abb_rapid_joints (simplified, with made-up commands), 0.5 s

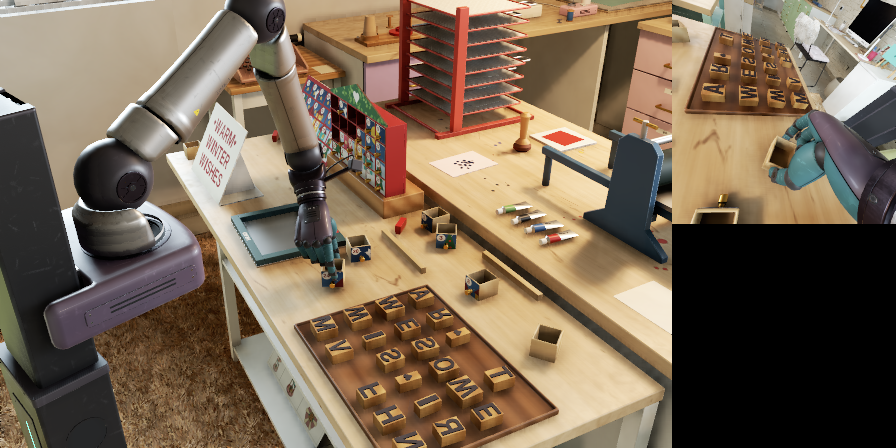R joints -1 56 11 99 135 -63 7, 453 -51 42, 17 -20 -97, -74 -67 0, 28, tips 15 16 124, 15 74 125, 6 45 63, -10 43 56, -22 42 51. Torso joints 751. Base. Camera -316 -928 788, 58 65 -49, 74 -67 -3
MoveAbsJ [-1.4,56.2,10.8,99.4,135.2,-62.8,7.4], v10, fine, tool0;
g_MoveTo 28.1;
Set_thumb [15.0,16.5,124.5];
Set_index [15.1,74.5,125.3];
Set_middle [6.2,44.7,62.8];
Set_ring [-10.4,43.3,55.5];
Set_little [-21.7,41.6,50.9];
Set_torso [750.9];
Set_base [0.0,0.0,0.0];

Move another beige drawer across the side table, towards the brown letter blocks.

MoveAbsJ [-1.3,56.4,10.6,99.3,135.0,-62.5,7.3], v10, fine, tool0;
g_MoveTo 12.8;
Set_thumb [15.4,28.9,122.2];
Set_index [16.3,62.5,123.4];
Set_middle [6.1,44.9,63.4];
Set_ring [-10.2,42.8,55.6];
Set_little [-21.3,41.5,50.9];
